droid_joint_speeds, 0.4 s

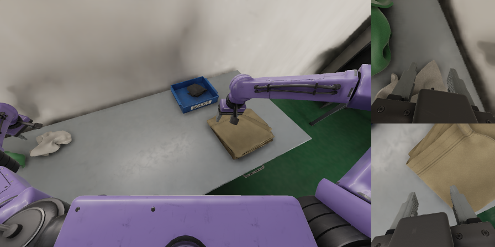R joints 134 42 41 117 -52 -71 78, 463 -190 962, 9 0 -100, -1 -100 0, 60. L joints 74 70 87 31 -79 -67 66, 433 838 873, 7 44 -89, 99 -17 0, 56. Torso joints 750. Base. Head 0 57. Camera 120 0 1452, 54 0 -84, 0 -100 0

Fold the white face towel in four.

[0.00, 0.00, 0.00, 0.00, 0.00, 0.00, 0.00, 0.36, -0.02, -0.08, 0.00, -0.15, 0.05, 0.02, -0.09, 0.45, 0.000, 0.000, 0.000, 0.000, 0.00, 0.00]
